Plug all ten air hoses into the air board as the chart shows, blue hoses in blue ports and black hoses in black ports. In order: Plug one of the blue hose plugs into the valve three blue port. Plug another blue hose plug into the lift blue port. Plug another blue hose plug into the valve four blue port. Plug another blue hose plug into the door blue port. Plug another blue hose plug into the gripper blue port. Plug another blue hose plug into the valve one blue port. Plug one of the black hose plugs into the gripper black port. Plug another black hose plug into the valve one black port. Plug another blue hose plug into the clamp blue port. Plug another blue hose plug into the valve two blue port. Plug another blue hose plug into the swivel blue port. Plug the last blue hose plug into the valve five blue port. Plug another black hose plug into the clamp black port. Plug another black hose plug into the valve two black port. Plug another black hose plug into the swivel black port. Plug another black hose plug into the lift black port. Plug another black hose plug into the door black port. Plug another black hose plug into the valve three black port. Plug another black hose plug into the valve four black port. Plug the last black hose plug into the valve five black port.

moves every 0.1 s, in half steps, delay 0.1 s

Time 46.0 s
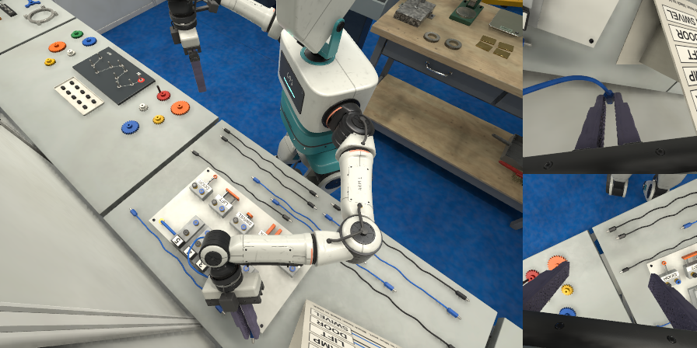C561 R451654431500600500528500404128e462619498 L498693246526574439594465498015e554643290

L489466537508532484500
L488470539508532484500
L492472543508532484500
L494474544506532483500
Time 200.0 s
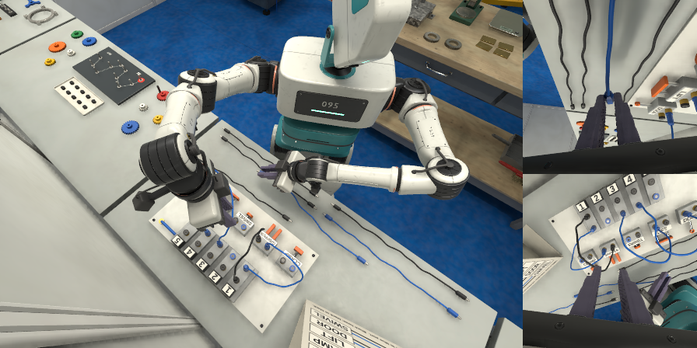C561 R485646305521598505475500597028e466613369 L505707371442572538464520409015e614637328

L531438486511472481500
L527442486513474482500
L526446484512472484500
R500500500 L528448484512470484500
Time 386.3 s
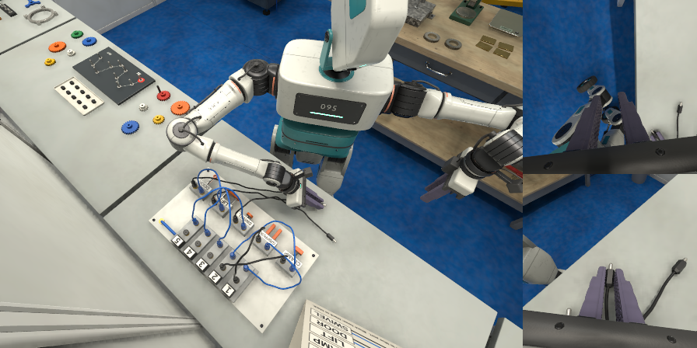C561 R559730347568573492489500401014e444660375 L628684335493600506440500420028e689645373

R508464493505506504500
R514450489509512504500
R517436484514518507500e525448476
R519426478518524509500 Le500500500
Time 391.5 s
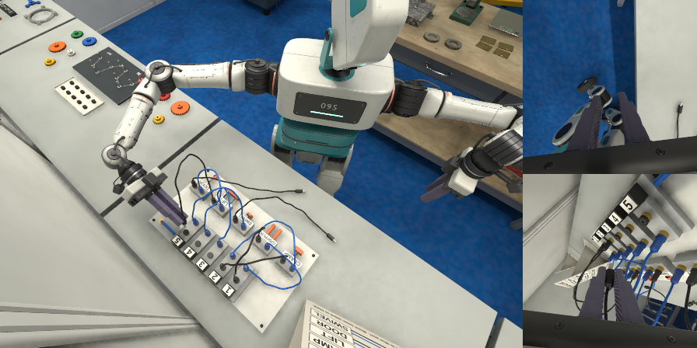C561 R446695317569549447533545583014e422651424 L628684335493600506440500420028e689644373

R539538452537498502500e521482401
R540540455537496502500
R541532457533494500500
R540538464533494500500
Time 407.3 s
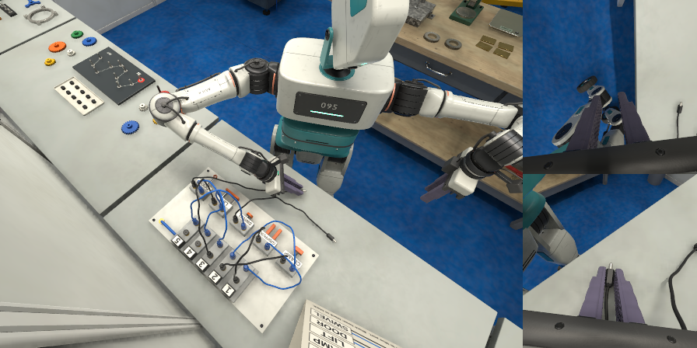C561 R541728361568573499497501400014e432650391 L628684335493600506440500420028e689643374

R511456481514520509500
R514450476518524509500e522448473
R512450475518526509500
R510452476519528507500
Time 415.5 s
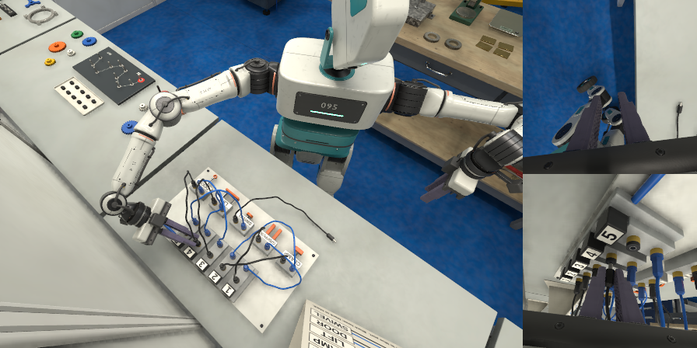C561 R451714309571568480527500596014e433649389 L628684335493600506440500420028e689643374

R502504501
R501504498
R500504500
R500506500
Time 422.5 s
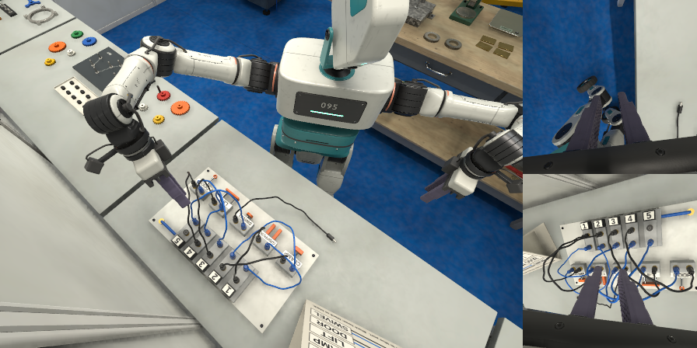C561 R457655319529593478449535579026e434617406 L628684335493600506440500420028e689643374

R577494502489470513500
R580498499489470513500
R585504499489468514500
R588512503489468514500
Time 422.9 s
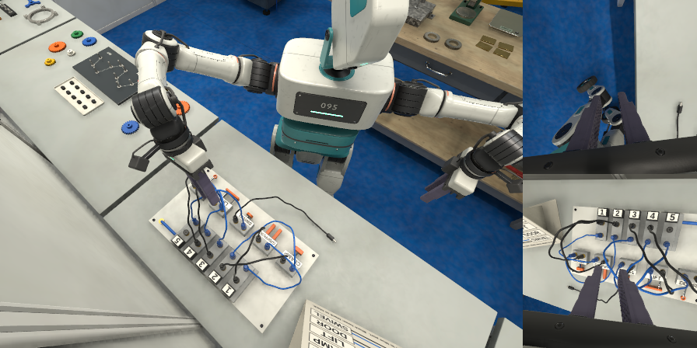C561 R474654320524594476429534562026e437613405 L628684335493600506440500420028e689643374

R583518503488470512500
R580522499486470511505e512486488
R578530500486470511500
R578536500486470511500
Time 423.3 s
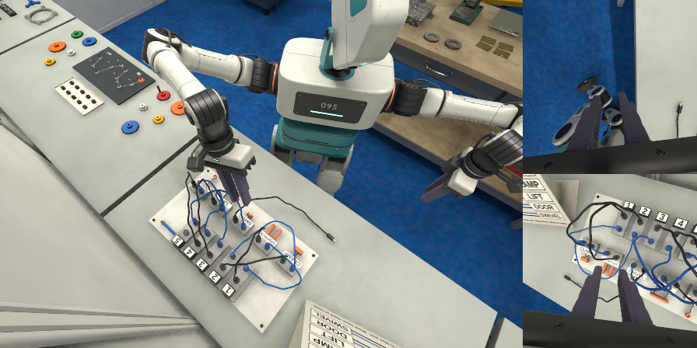C561 R493659320520594472413530540028e440610402 L628684335493600506440500420028e689643374

R578544500487470509497
R579546498485470508500
R579548498483468507500
R576546499483468507500e522494473
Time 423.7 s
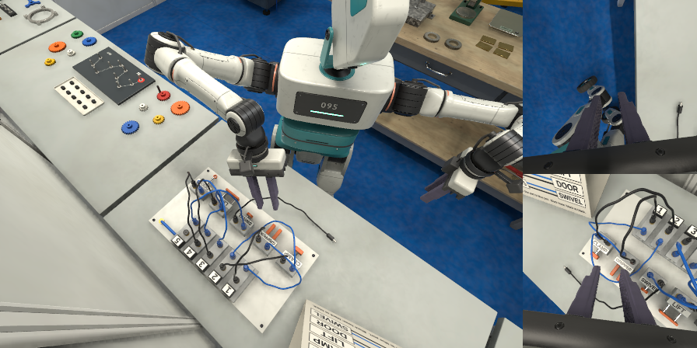C561 R512670320520591465404525511028e444609395 L628684335493600506440500420028e689643374

R573550500483470507500
R572554499483470507500
R570558498482468505500
R569558496480468504500
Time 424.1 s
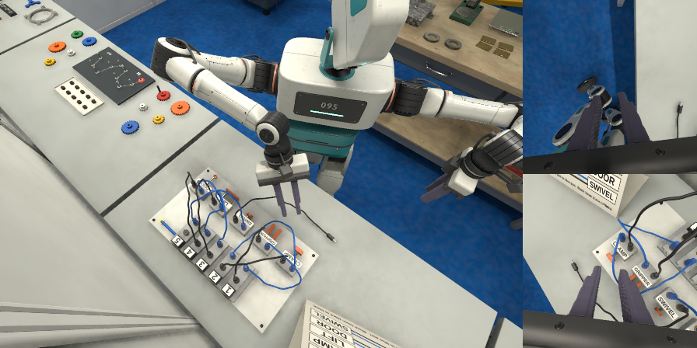C561 R527680319523588459403520489028e449608390 L628684335493600506440500420028e689643374

R568560497482470505500
R567562499483470503500e536508458
R565564498481468502500
R563564497479468501500
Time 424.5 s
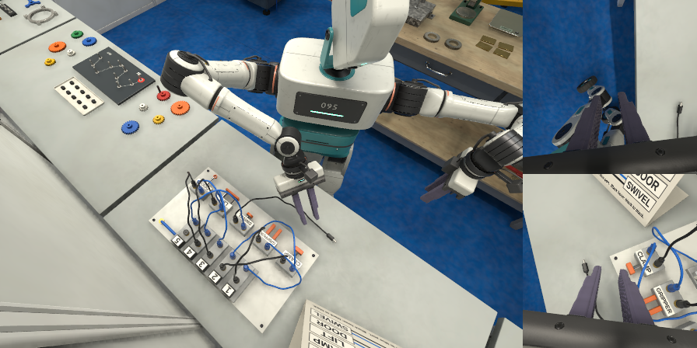C561 R542694319531583454408513463028e456609380 L628684335493600506440500420028e689643374

R563564499480470499500
R561566498482470500500
R557564497482472500500
R551562496483474498500e516570457
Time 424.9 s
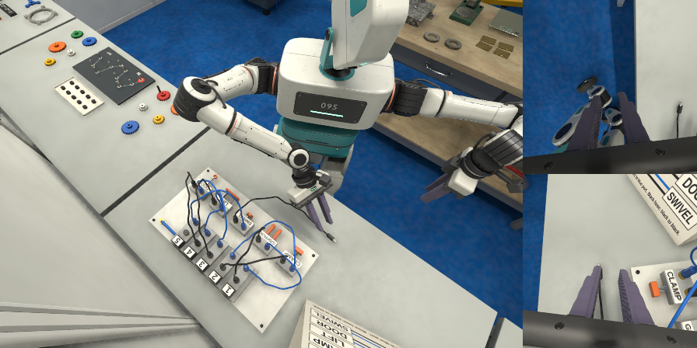C561 R556709319541577451420506441028e463619369 L628684335493600506440500420028e689643374

R538554494487482498500
R524546492491488500500
R512532494
R502518496
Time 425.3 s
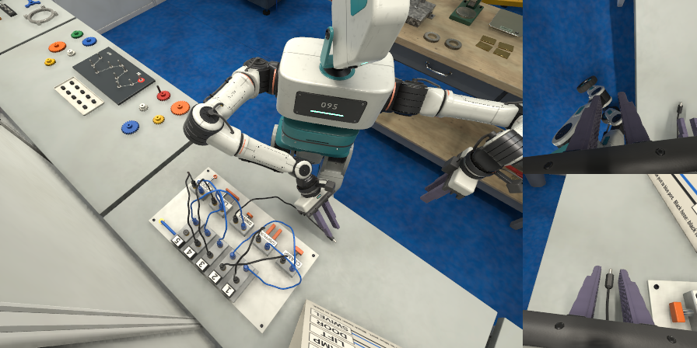C561 R564720318548573451428501431028e467632361 L628684335493600506439500420028e689642374

hold
hold
hold
R501506498
R502512496
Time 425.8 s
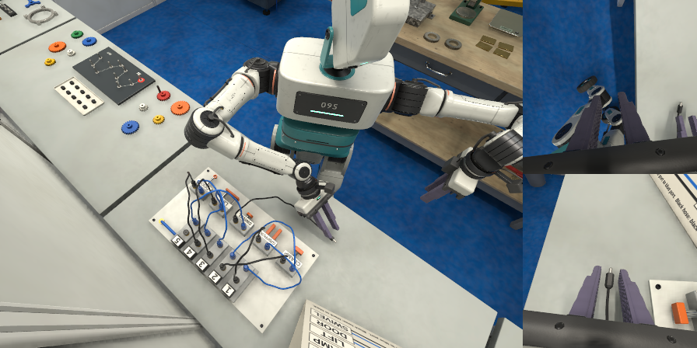C561 R564721318548572451428501431028e467636360 L628684335493600506440500420028e689642374

R501518494
R502522492
R503524493e510512494
R504524495501500503500
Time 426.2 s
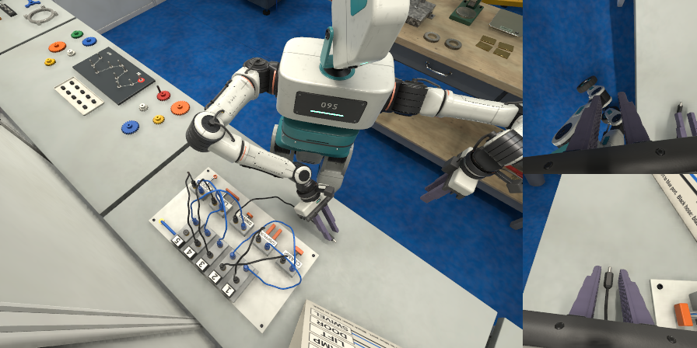C561 R564725317548573451428501431028e467639359 L628684335493600506440500420028e689642374

R502522496
R501518498500500500500
R500512500
R500506500
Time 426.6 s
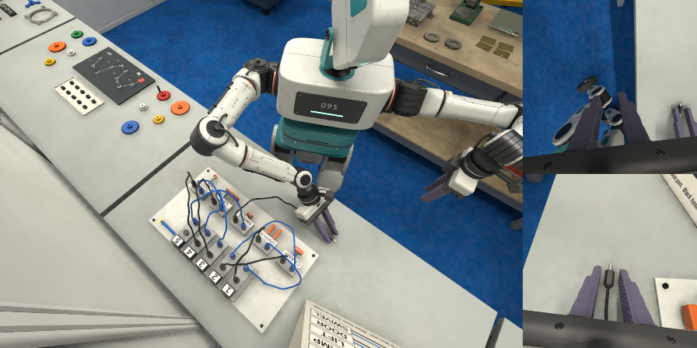C561 R565730316547573451428500431028e469642358 L628684335493600506440500420028e689643374

hold
hold
R502504501500500500472
hold
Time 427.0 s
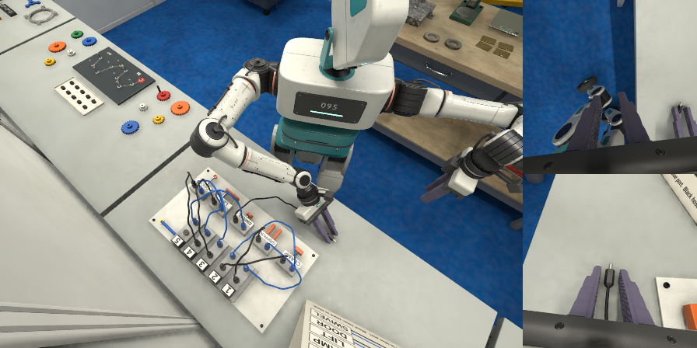C561 R565730316548573451428500431028e469642358 L628684335493600506440500420028e689643374

hold
hold
R500504500
hold
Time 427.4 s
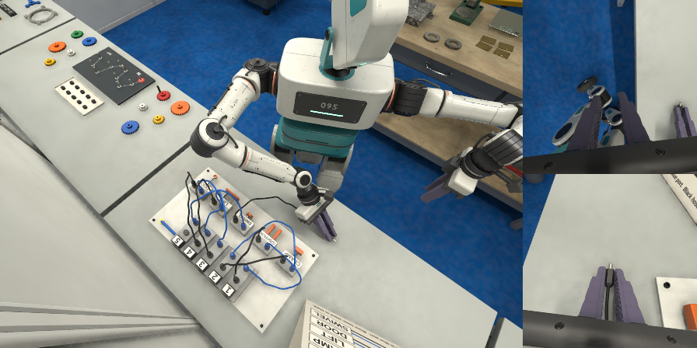C561 R565730316547573450428500431014e469643358 L628684335493600506440500420028e689643374

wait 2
R501494498
R500484496501502498500
R504462491503508495500
R507440486502514492500e500468504
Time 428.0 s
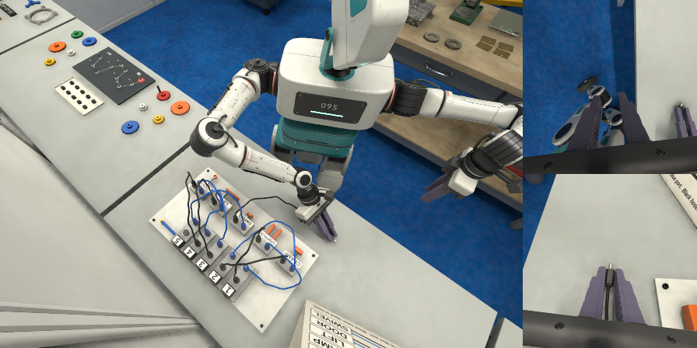C561 R565728315548573450427501432014e468640358 L628684335493600506440500420028e689643374

R510424480502522487500
R509414473503528484500e500466509
R504410469504530482500
R503410470506532483500e504460511
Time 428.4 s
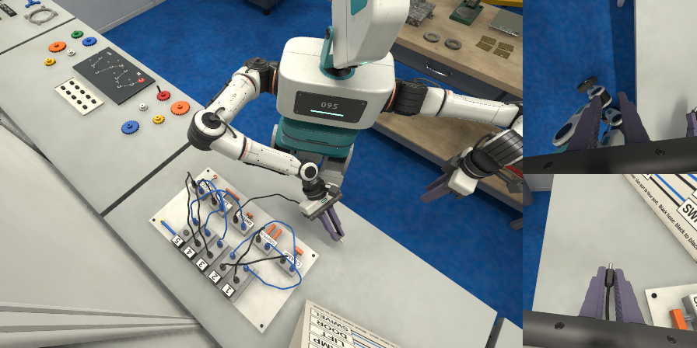C561 R567713311546570445418509444014e468635360 L628684335493600506439500420028e689643374

R499412475508532484500
R494414481510532485500e502456514
R482414487512532484500
R476414490514530485500
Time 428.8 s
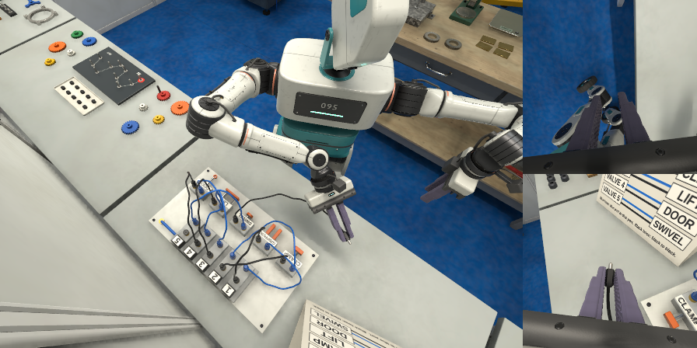C561 R566693306540568438409523466014e469626362 L628684335493600506440500420028e689643374

R470414488517528484500e487460527
R464416483519528485500
R457418484519528485500
R453418486519526483500
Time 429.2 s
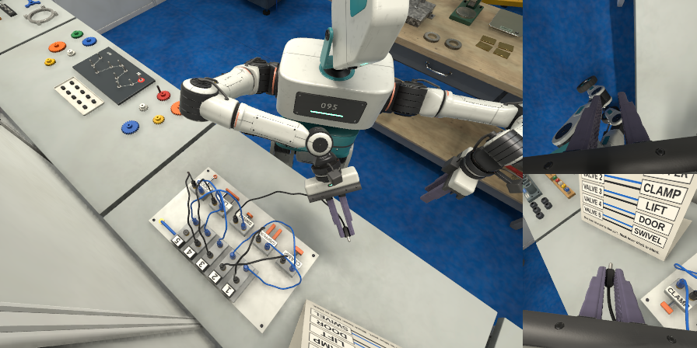C561 R560674303534571439408537491014e465617368 L628684335493600506440500420028e689643374

R448420493522524482500
R442422496523522480500
R436428495523520480500
R434434495523520480500
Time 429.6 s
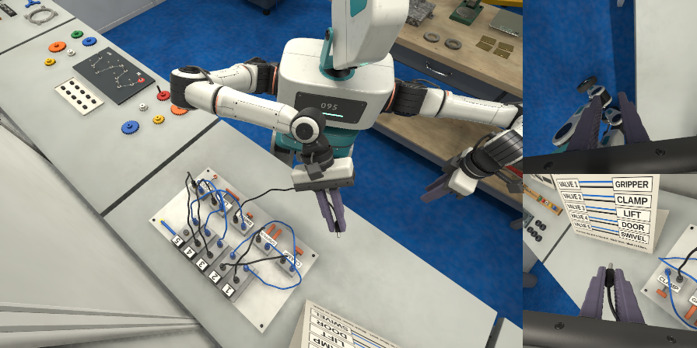C561 R548656301534576445415550516014e459614374 L628684335493600506440500420028e689643374

R430436497524518478500
R429438499524516478500
R427444500525514476500
R422448500523514476500e478502518
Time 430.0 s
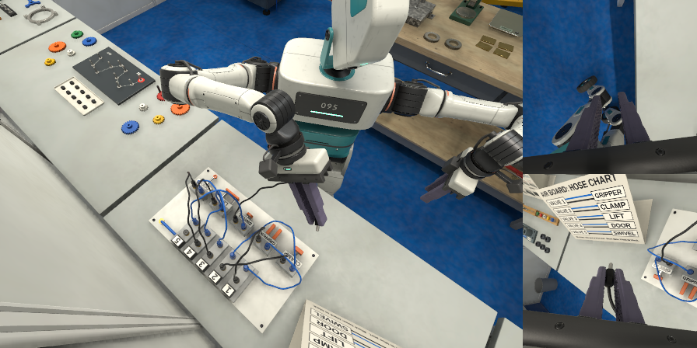C561 R533642301540579454427558536014e453615379 L628684335493600506440500420028e689643374

R420454501521512475500
R416460504522512473500
R414468503522512473500
R415472501522510473500
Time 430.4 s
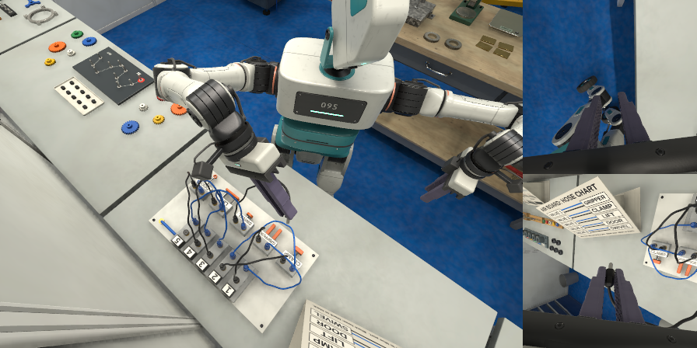C561 R515631301552577464444563554014e448617382 L628684335493600506440500420028e689643374

R417478502520510472500
R416482504518510471500
R415488505518512471500
R418494505517512470500
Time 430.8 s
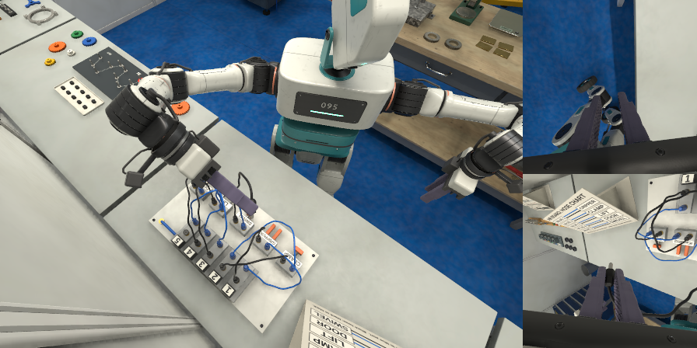C561 R496626302566569470463564567014e444621384 L628684335493600506440500420028e689643374

R419500503517512470500
R416504504517512470500
R415512505515514469500
R416518508514516471500
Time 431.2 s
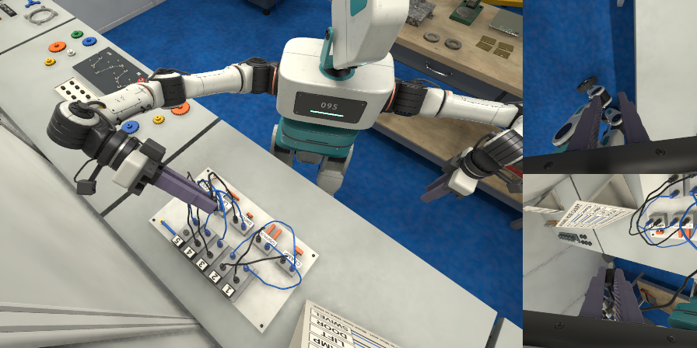C561 R477625303578556472485561578014e442626384 L628684335493600506440500420028e689643374

R418524509514520471500
R422530509513520473500
R426538506512522475500
R431544504512524475500
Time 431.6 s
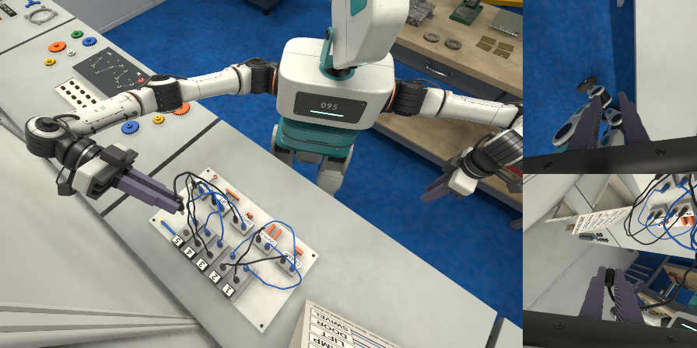C561 R459630305585541465509553584014e437633387 L628684335493600506440500420028e689643374

R435552506513526477500
R437560505516526481500
R444568506518526486500
R450576507520528492500
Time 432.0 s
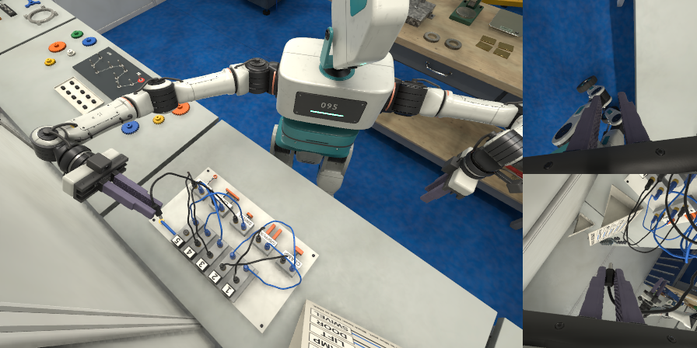C561 R444642306583530453534540585014e430643396 L628684335493600506440500420028e689643374

R455586505522526495500
R462594504525522499500
R479598503529518505500e492508525
R492598507531512510500
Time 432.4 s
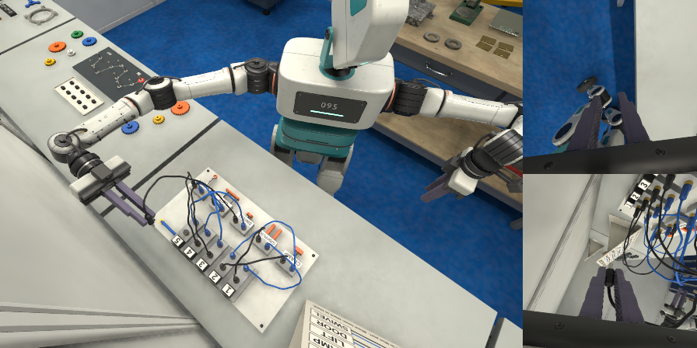C561 R433664307573538443553522582014e425650408 L628684335493600506440500420028e689643374

R499600515531504513500
R502604519531496515500
R509606522528488516500
R515600525525480517500
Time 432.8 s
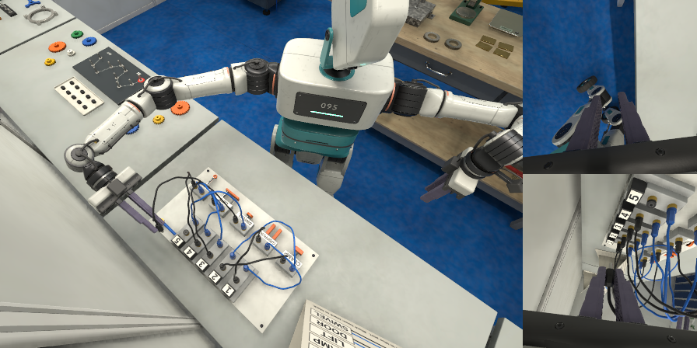C561 R433683310568555451554510584014e425651408 L628684335493600506440500420028e689643374

R518592531520476514500
R524580534514472509500
R522566528509476504500
R515550519505482503500
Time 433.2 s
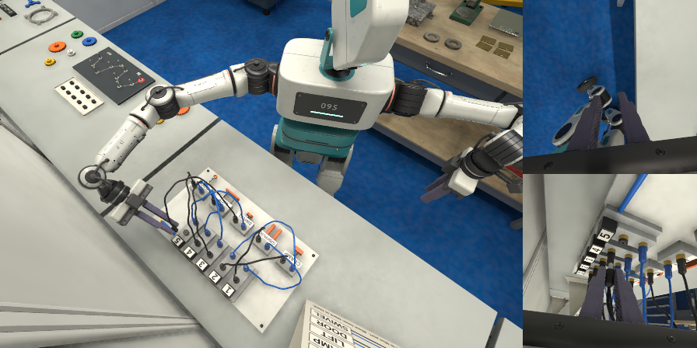C561 R437704316568567472537501593014e427655401 L628684335493600506440500420028e689643374

R509530509502488501500
R504516502
R500506500
hold
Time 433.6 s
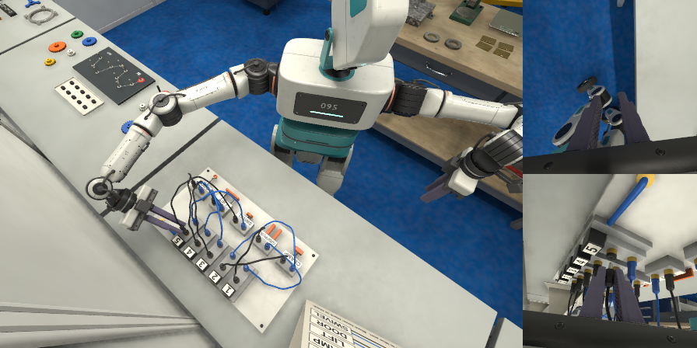C561 R439712319570568480528499596014e429657397 L628684335493600506440500420028e689643374

hold
hold
R501502498
R501506498
R503508499
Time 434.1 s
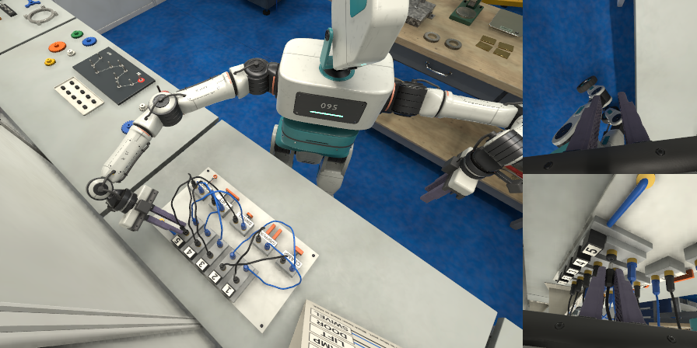C561 R440712318570568480528499596014e429658397 L628684335493600506440500420028e689643374

R504508497
R503508499
R500506500
hold
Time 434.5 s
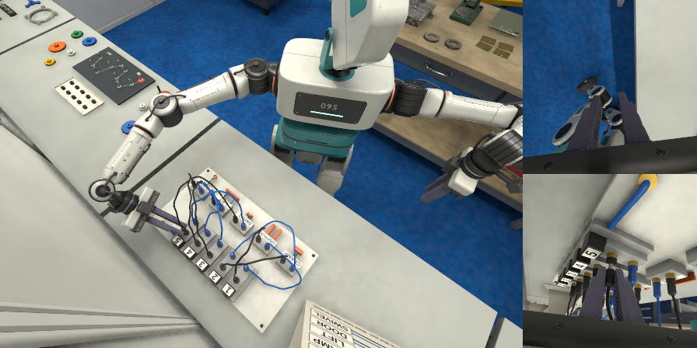C561 R440714318570568480528499596014e429658397 L628684335493600506440500420028e689643374

R500502500
R502504501
R500506500
R498504499
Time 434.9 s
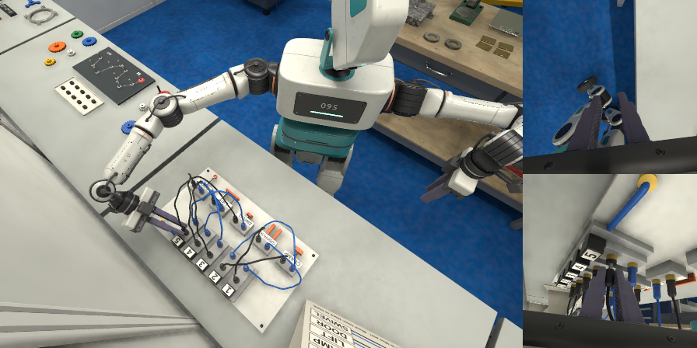C561 R440715318570568480529499596014e429658397 L628684335493600506440500420028e689643374

R498506499
R499508497
R499508497
R499508497
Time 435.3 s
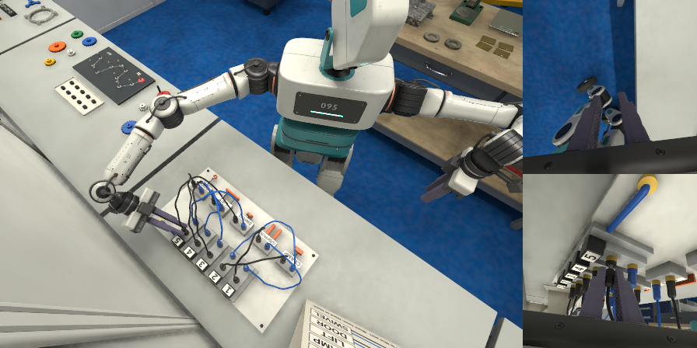C561 R440715318571568480528499596014e430659396 L628684335493600506440500420028e689643374

hold
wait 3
R499508497
R499510497
R499510497
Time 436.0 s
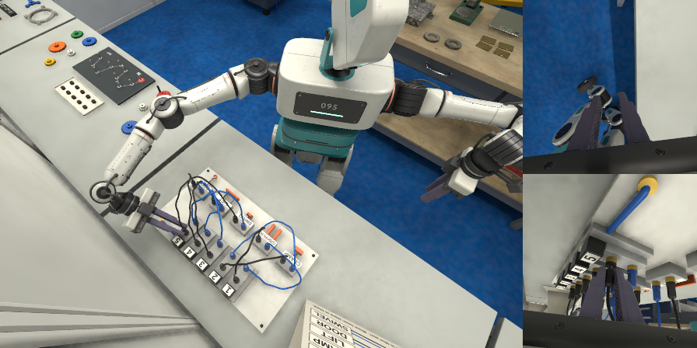C561 R440716318571568480528499596014e430659396 L628684335493600506440500420028e689643374

R499512497
R501514498
R501516498
R500516500
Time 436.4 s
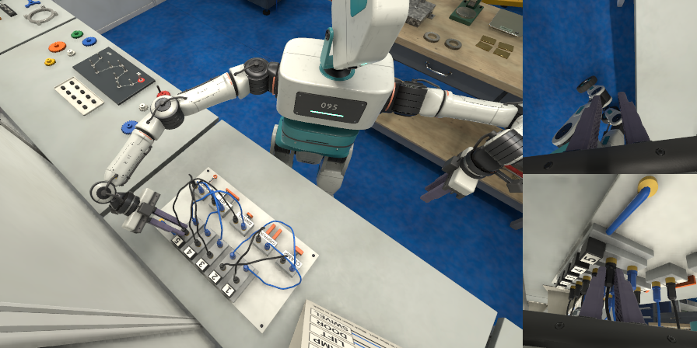C561 R440716318571568480528499596014e430660396 L628684335493600506440500420028e689643374

R500518500
R501520498
R501520498
R501518498
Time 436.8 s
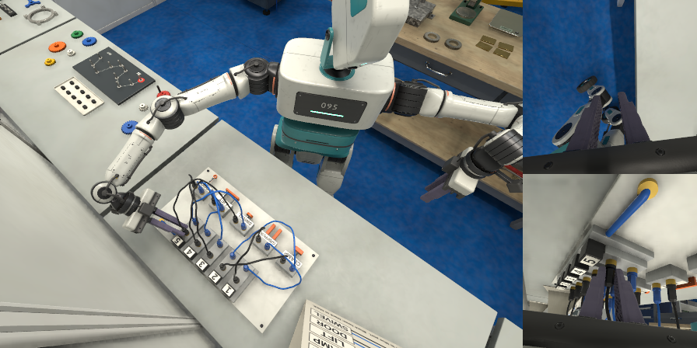C561 R440717318571567479528499596014e430660396 L628684335493600506440500420028e689643374

R501518498
R501522498
R501524498
hold
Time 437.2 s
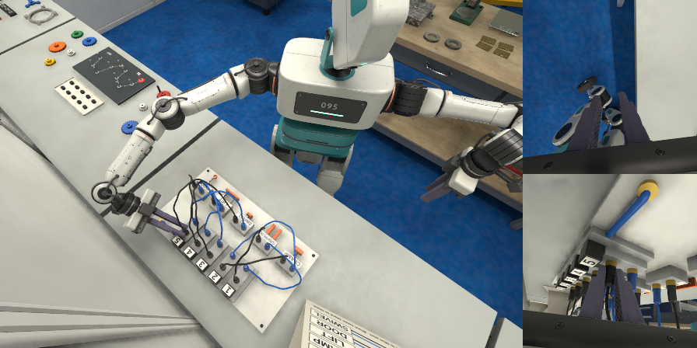C561 R440717318571567479528500596014e430660396 L628684336493600506440500420028e689643374

hold
R501516498
R501508498
R501502498
R501496498
hold
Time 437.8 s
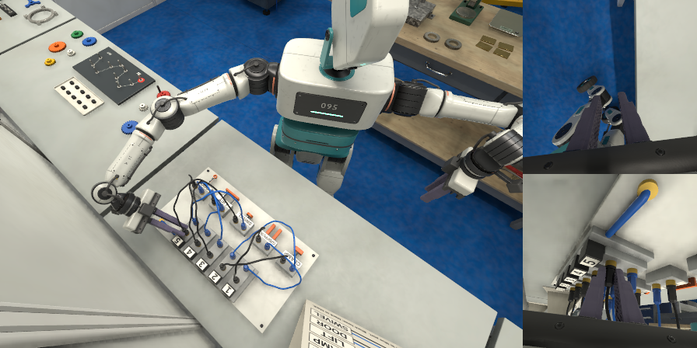C561 R440717318571568480528499596014e430660396 L628684335493600506440500420028e689643374

hold
hold
R501496498500500500514
R501496498500500500508
hold
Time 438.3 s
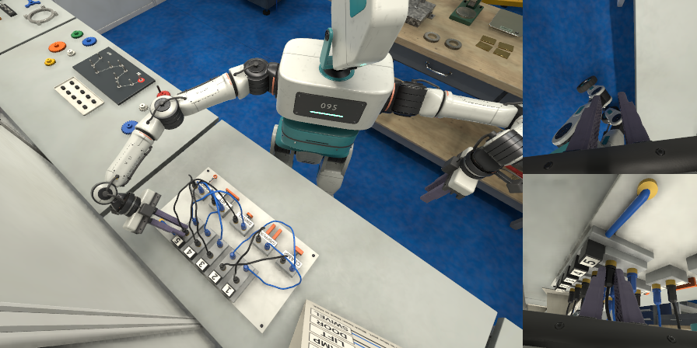C561 R440717318570569480528499596028e430659396 L628684335493600506440500420028e689643374

hold
R499502502
hold
hold
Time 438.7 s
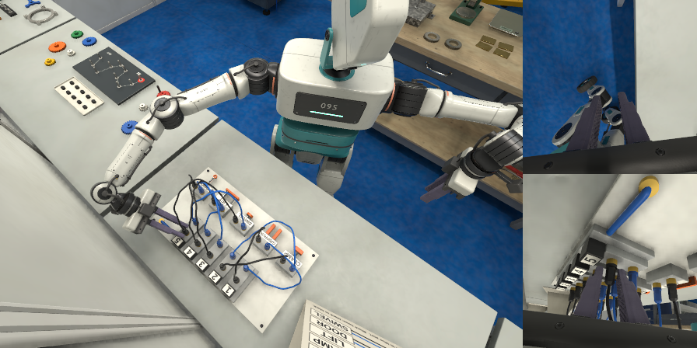C561 R440717318570569480528499596022e430659396 L628684335493600506440500420028e689643374

hold
R495496502
R489490504
R483480507
R475472510499502502500
